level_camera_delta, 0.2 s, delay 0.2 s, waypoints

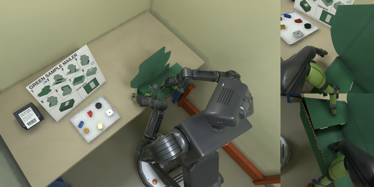R 317 1246 648, 27 96 -4, -94 27 19, 96, tips 15 -14 122, 21 106 124, 4 107 126, -13 107 121, -28 103 103. L 117 1214 598, 7 72 70, 98 -19 11, 96, tips 16 10 122, 24 -105 124, 6 -107 125, -10 -40 67, -22 -39 60. Base. Camera 1280, 8 89 44, 100 -8 0

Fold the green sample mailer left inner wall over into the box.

R505513498497500493499t500503500i500500500m500504500r500500500l500501499 L507525479487473490500t496497500i500500500m500500500r500500498l500500500 B500500500
